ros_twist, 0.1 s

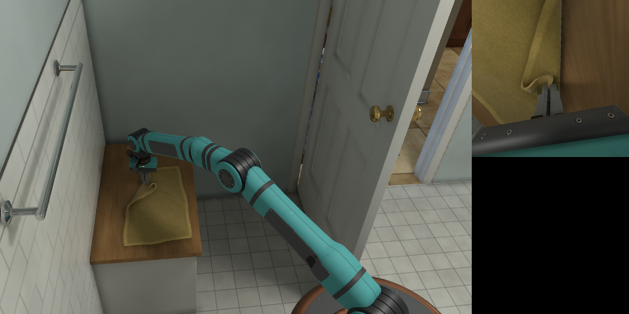R 743 -841 456, -1 0 -100, 99 -12 0, 3. Camera 625 625 1784, -14 -76 -63, -99 14 5

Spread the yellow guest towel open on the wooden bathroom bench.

twist: {linear: {x: -0.001, y: 0.002, z: 0.029}, angular: {x: 0.00, y: 0.00, z: 0.00}}
gripper: {position: 0.000}
